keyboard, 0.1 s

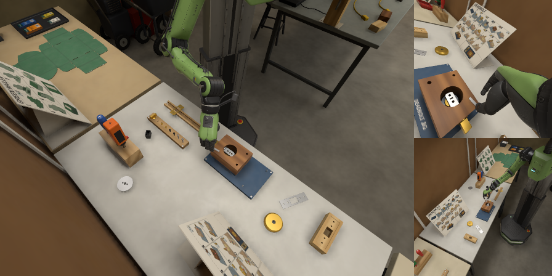R 28 689 414, 10 99 -5, -23 -3 -97, 12, tips 15 27 125, 15 65 125, 6 44 74, -10 41 66. Base. Camera 806, 0 84 54, 100 -1 0

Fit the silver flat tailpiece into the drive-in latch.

> a1 r1 w1 k2 q3 x12 thumb 0 3 0
